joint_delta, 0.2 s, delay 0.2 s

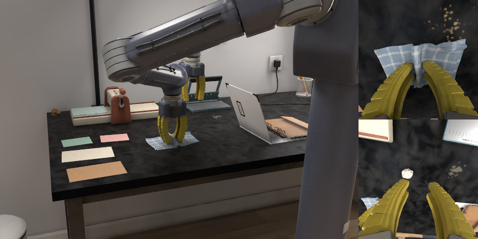R joints 89 14 -116 78 116 -75 105, 644 -51 865, 0 0 -100, -35 -94 0, 45. L joints 65 36 -96 102 91 -88 79, 519 175 767, 0 0 -100, -29 -96 0, 23. Camera -435 1034 1256, 70 -65 -30, -68 -73 0

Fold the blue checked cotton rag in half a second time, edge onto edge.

R500500500500500500500499 L499500500499498501494485
